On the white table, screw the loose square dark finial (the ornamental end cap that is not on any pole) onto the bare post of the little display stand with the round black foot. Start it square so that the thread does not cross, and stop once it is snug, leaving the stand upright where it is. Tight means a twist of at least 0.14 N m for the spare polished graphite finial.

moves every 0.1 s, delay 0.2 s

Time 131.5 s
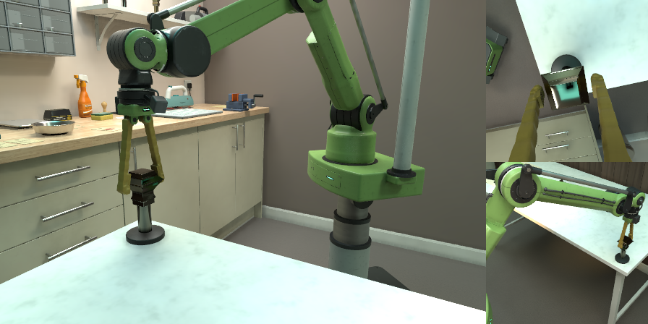C513 R452554418500600500450500414064e548437513

hold
hold
hold
hold
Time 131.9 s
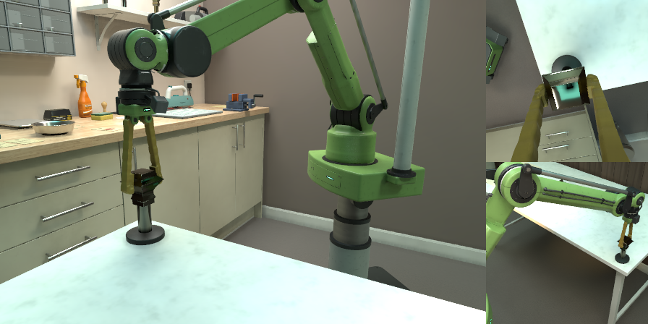C513 R452554418500600500449500414062e548437513

hold
R500502500500506500500
R500504500500512500500
R500505500500514500500
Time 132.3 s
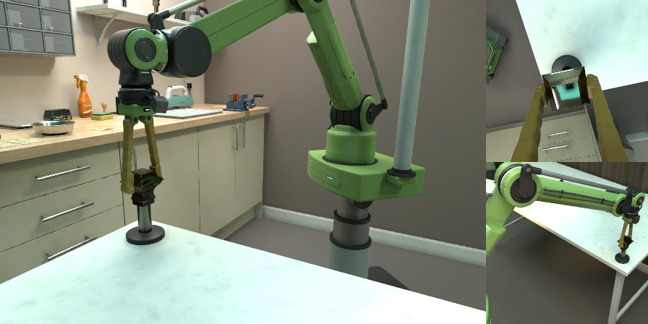C513 R452554418500600500447500415062e548437512

R500506500500516500500
R500506500500528500500
R500506500500541500500
R500507500500546500500
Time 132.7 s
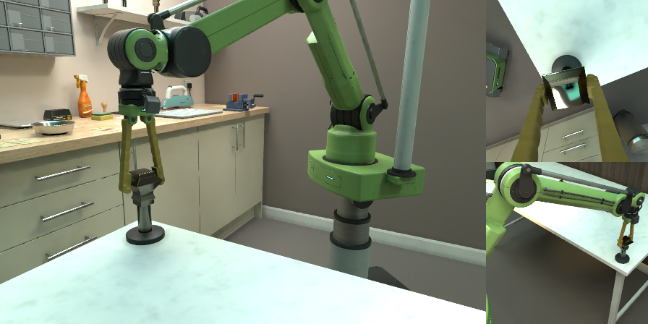C513 R452554418500600500425500433062e548437512

R500507500500544500500
R500507500500538500500
R500507500500533500500
R500507500500528500500
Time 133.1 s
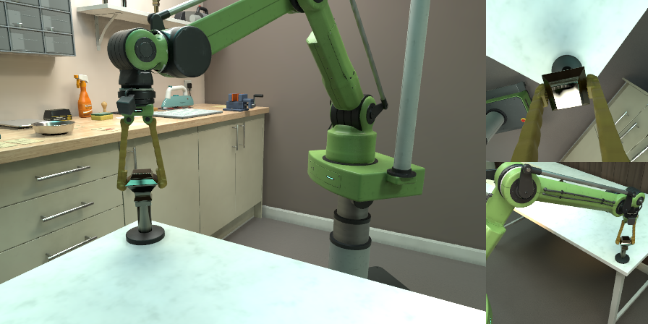C513 R452554418500600500400500494062e548437512

R500507500500523500500
R500507500500519500500
R500507500500516500500
R500507500500510500500
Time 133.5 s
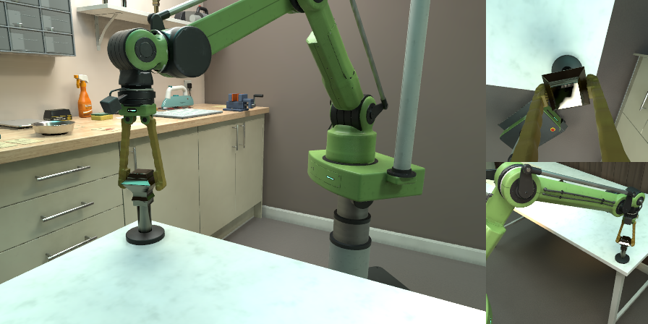C513 R452554418500600500403500524062e547437512

R500507500500505500500
hold
hold
R501503500500502500529
